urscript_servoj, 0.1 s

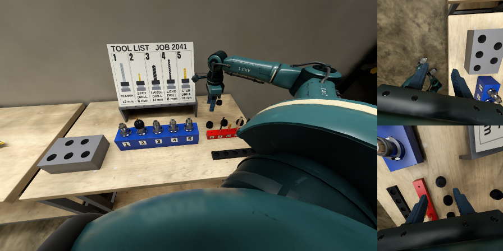R joints 70 80 -70 97 -93 90 -38, 414 -468 955, 1 0 -100, 80 -59 0, 55. L joints 92 49 -79 92 -88 103 -97, 493 266 1052, 0 0 -100, 64 -77 0, 50. Torso joints 406. Base. Head -40 46. Camera 91 -52 1336, 53 -45 -72, -64 -76 0
servoj([1.2137, 1.4023, -1.2225, 1.6891, -1.6272, 1.5668, -0.6584]) # right
rq_move(127) # right
servoj([1.6079, 0.8637, -1.3759, 1.6127, -1.5380, 1.7926, -1.6886]) # left
rq_move(139) # left
set_torso([0.406])
set_base([0.000, 0.000, 0.0000])
set_head([-0.7004, 0.7984])

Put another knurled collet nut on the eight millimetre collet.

servoj([1.1458, 1.4156, -1.2539, 1.6607, -1.6391, 1.4686, -0.7424]) # right
servoj([1.6078, 0.8630, -1.3762, 1.6117, -1.5383, 1.7929, -1.6889]) # left
set_base([0.000, 0.000, 0.0003])
set_head([-0.6994, 0.7984])
